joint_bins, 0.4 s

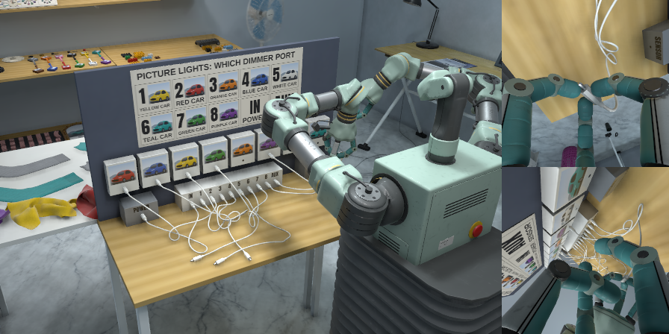R joints 112 54 -97 97 -84 67 24, 581 -197 271, 39 56 -73, -91 15 -38, 31, tips 0 29 102, 19 10 146, -18 10 146. L joints 104 3 -88 95 -125 114 59, 467 -66 181, 20 3 -98, 98 10 20, 13, tips 0 16 132, 12 -7 132, -12 -7 132. Torso joints 283. Base. Camera -650 927 924, 76 -46 -47, -51 -86 0

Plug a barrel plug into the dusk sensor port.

128 128 128 128 128 128 128 56 128 128 128 128 128 128 128 128 128 128 141 126 140 127 108 91 17 128 128 128 128 128 128 128 128 128 128 128 128 128
